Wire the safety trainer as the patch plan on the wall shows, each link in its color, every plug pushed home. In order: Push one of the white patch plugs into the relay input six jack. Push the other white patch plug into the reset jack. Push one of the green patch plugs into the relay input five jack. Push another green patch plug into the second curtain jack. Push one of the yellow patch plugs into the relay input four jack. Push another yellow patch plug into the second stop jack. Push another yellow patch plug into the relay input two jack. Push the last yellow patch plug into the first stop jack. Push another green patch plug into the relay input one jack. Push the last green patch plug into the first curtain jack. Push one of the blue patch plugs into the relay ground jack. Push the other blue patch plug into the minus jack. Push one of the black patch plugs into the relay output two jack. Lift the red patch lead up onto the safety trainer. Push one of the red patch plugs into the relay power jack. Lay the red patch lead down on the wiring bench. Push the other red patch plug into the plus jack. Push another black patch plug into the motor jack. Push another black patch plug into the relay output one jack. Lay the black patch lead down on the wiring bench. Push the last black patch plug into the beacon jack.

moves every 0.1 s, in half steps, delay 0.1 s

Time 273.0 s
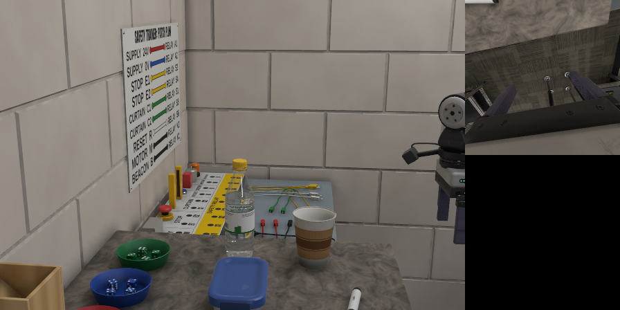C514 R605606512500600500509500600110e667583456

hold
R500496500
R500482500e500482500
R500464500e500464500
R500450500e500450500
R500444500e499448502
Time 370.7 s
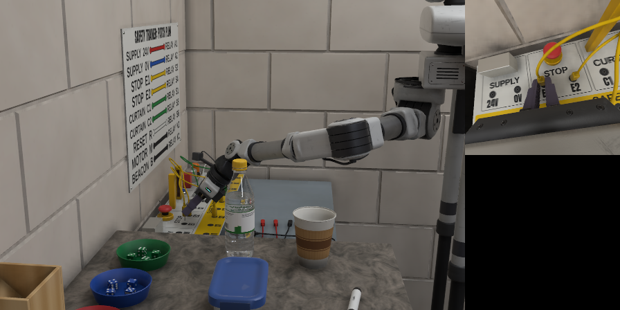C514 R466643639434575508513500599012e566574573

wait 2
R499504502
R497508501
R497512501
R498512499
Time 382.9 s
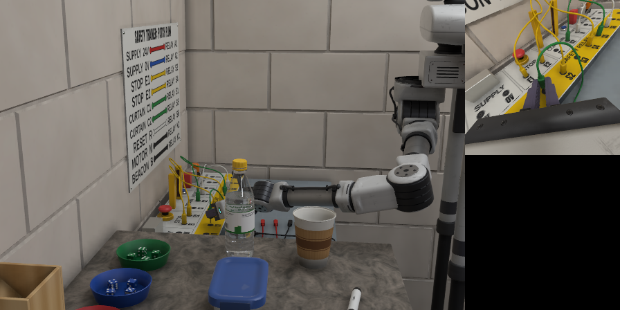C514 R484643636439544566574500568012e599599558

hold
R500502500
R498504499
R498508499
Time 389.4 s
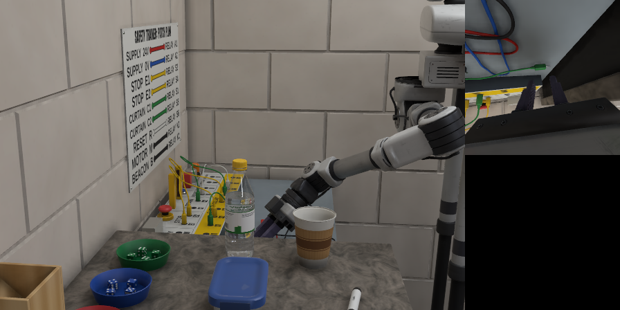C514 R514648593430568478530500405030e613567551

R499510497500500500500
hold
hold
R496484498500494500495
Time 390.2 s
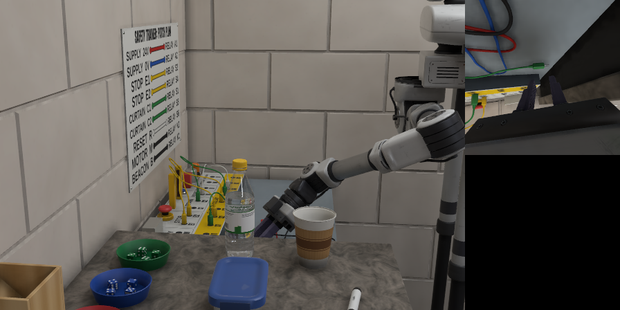C514 R512645593431567473537500407025e611567552

R482430515500432500500
R481452517500424500500
R485474519498422499500
R486496517498422499500e372510567
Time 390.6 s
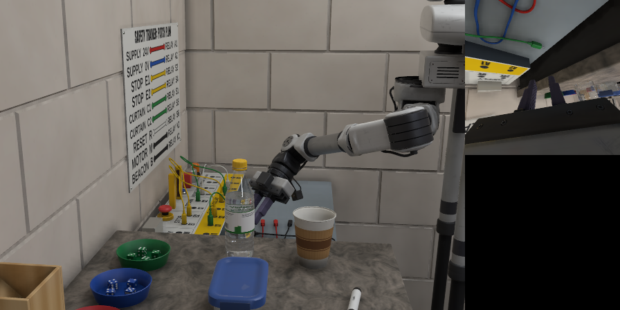C514 R509632595448567447572501431025e592566557

R484514516498422499500e375484582
R485546515498426499500e390480583
R486574513500434500500e404500584
R490584506500452500500e431502567
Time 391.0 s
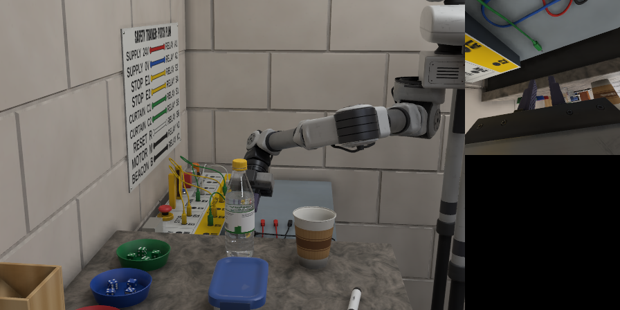C514 R507634598483567428597500477025e567566572

R491572500500470500500e454498550
R496554495500486500500e474496531
R497534494e487498516
R498518495502500501500e494500506
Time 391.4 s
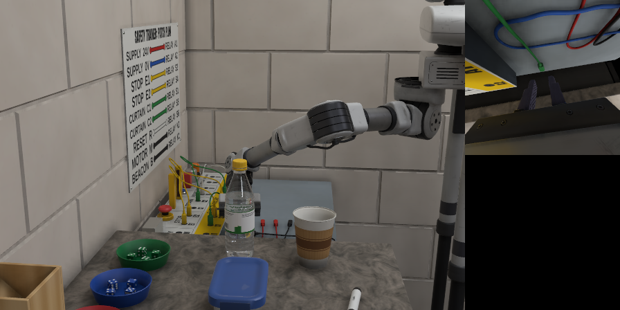C514 R505649599502566425600500502025e556566584

hold
R500500500
hold
hold
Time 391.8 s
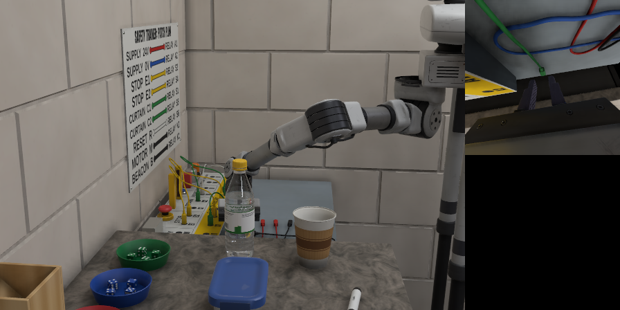C514 R505652598502567426600500503025e556566584

R500506488
R501516478
R503522470
R503524470
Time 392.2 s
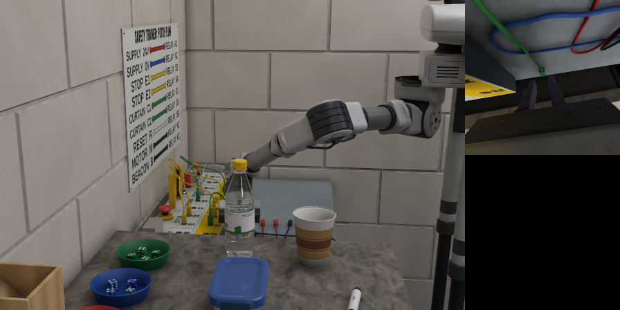C514 R505653596502567426600500502025e557567583

R504524477
R503524486
R499516493
R498510495
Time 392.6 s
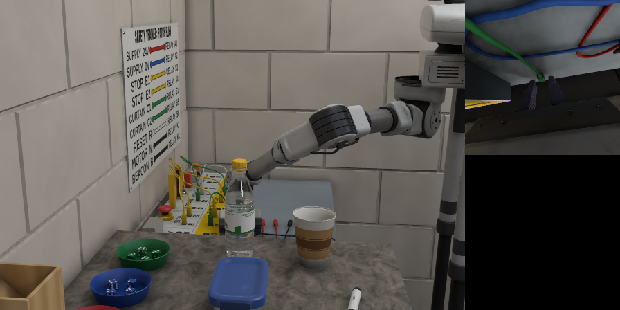C514 R505658591502567426600500502025e558569581

hold
hold
hold
R500500500500500500475
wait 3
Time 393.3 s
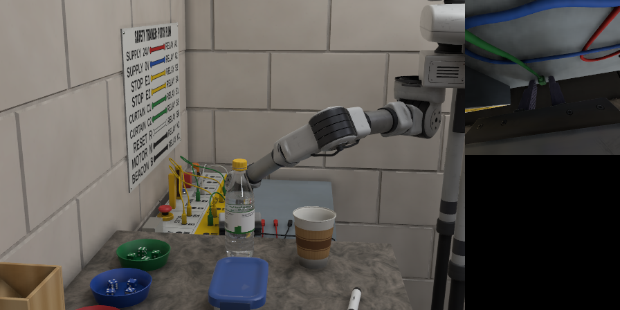C514 R505659591502567426600500502025e558570581

hold
hold
hold
hold
R502492501
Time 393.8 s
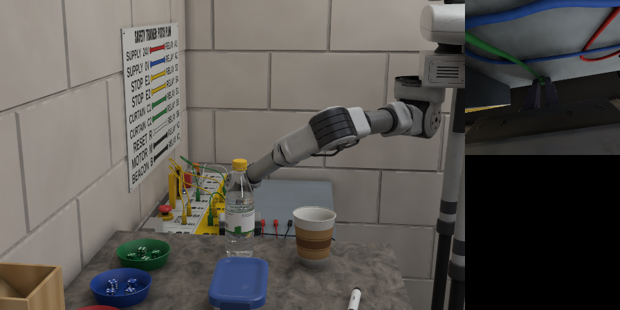C514 R505659591502567426600500502012e558570581

R502478501
R497456505503498499500
R493438512507494499500e509458496
R486424529517484502500e507458499
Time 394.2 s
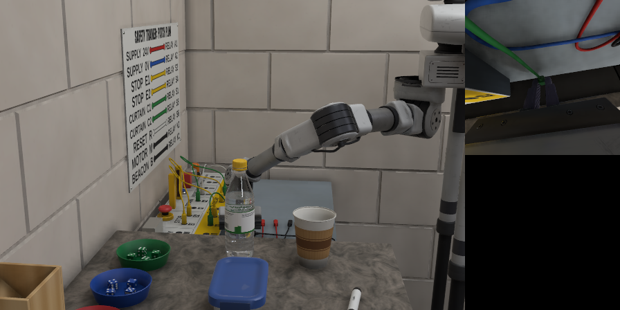C514 R505653591502568427600500503012e559568580

R475410550528474504500e506462501
R467408569540464506500e499476506
R464414583545458509500
R465430588547456514500
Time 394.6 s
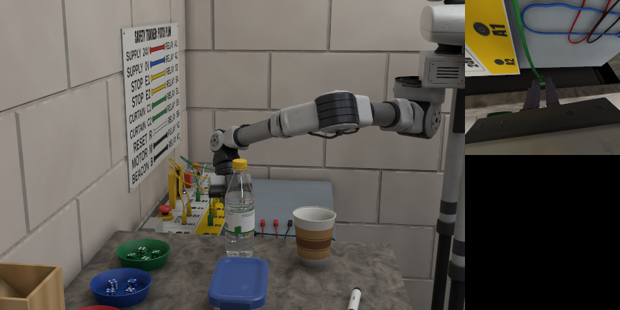C514 R500636602513582444597500523012e560560581

R465444588547456519500
R464460585546456521500e498512499
R463468584544454524500e504516493
R460476585541454529500e505516491
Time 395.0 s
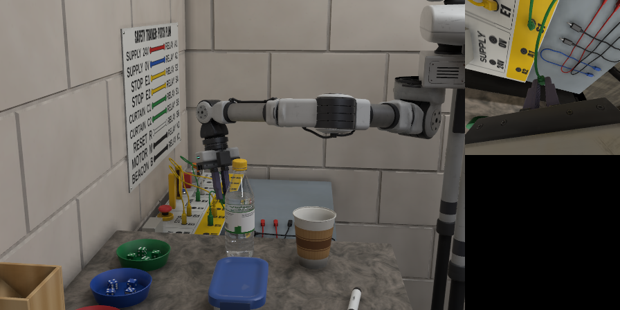C514 R493625620513597478586500552012e559561581

R462480586539456533500e511524483
R462484586537456536500e511524483
R462488586534456537500e510522485
R461496588531456540500
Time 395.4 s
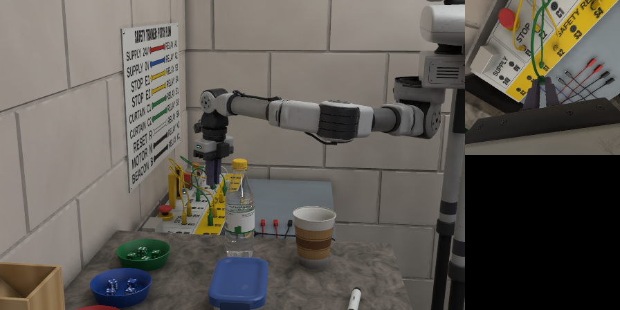C514 R485621637493600505565501576012e560565579

R461504588528456545500
R460518590524454547500
R461532592520454547500
R461548592516458545500
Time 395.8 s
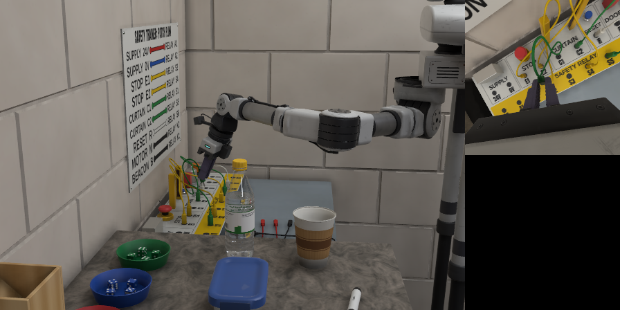C514 R477622655460591515537500593012e561570578

R464566587511464542500
R472574567509474534500e466558545
R486576542504484523500
R494564519
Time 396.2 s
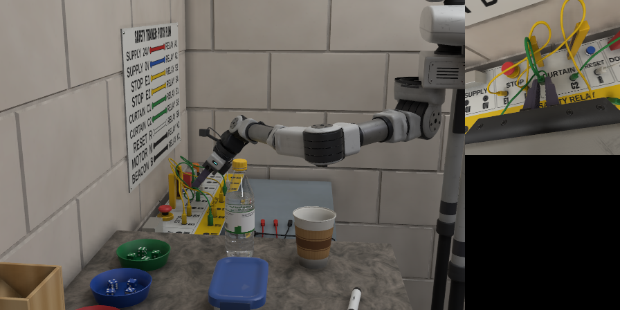C514 R470635670436576510515500599012e554581586

R501548507500498504500
R503530504
R502514501
hold
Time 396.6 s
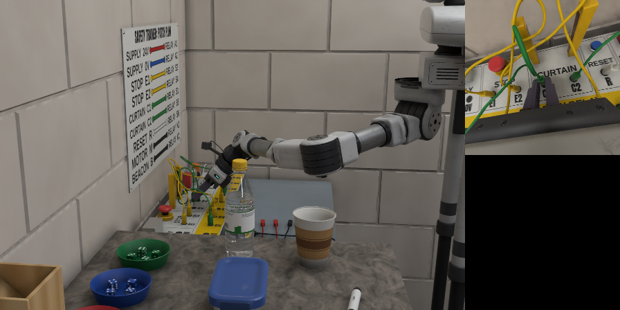C514 R470643672433574509513500599012e553588589

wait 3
R500502500
R500504500
R501508503
R501512503
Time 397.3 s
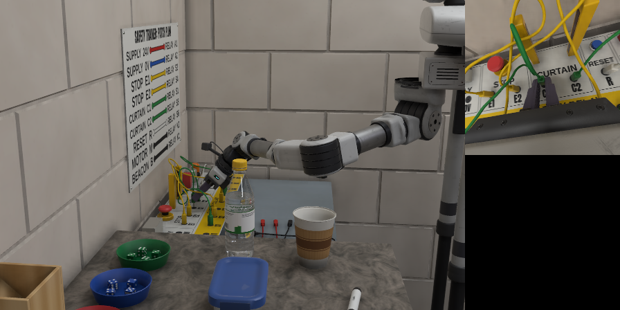C514 R470644672433574509513500599012e553588589

R500514500
R500514500
R500516500e498498504
R500516500e498498504
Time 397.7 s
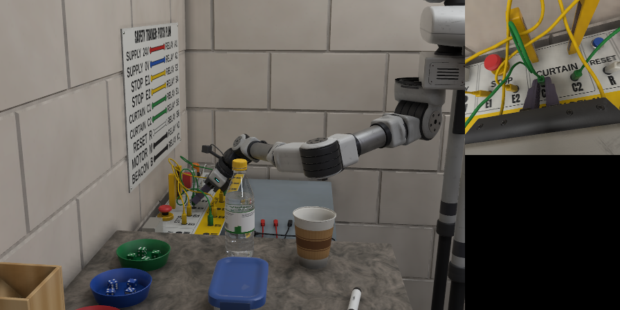C514 R470646672433574509513500599012e553590589

R500516500e502506501
R500520500e501512503
R500522500
R500524500
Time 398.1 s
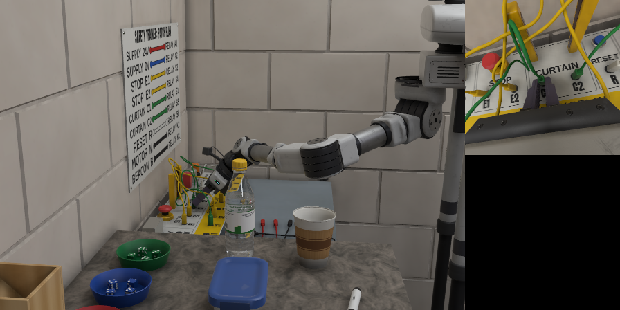C514 R470648672432573509513500599012e553590589

R500522500
R500528500
R500532500
R497504501500500500500
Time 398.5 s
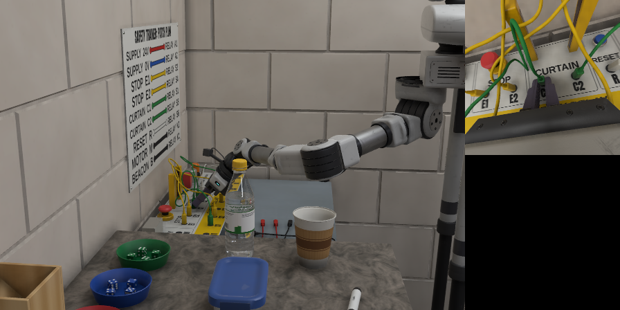C514 R470648672432572509513500599012e553591589

R497504501500500496500
hold
hold
hold
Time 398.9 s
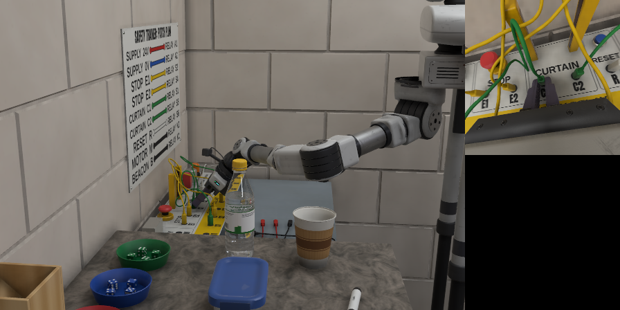C514 R470648672433574509513500599012e553591589

hold
R500502500
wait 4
R500500500
hold
hold
hold
R500500500500500500515
R500500500500500500513
hold
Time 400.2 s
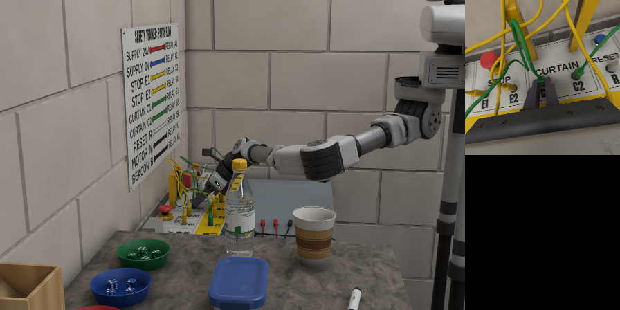C514 R470648672433573509513500599012e554591589

hold
hold
hold
R504496500
